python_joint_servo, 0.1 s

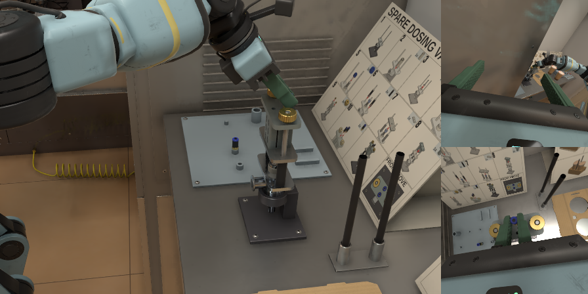R joints 127 70 -108 108 -117 64 58, 570 -421 244, 61 -14 -78, -21 -98 1, 12. L joints 65 117 -4 142 -40 17 1, 333 211 546, 70 -70 -14, -70 -71 7, 110. Torso joints 466. Base. Camera 210 -1063 646, 30 77 -56, 93 -35 2
right.servo_j([2.220, 1.217, -1.880, 1.886, -2.034, 1.120, 1.007])
right.gripper.move(0.012)
left.servo_j([1.127, 2.039, -0.074, 2.483, -0.700, 0.301, 0.017])
left.gripper.move(0.110)
torso.move(0.466)
base.move(0.000, 0.000, 0.000)

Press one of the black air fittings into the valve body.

right.servo_j([2.223, 1.214, -1.877, 1.886, -2.026, 1.131, 1.001])
right.gripper.move(0.000)
left.servo_j([1.133, 2.039, -0.077, 2.483, -0.699, 0.303, 0.017])
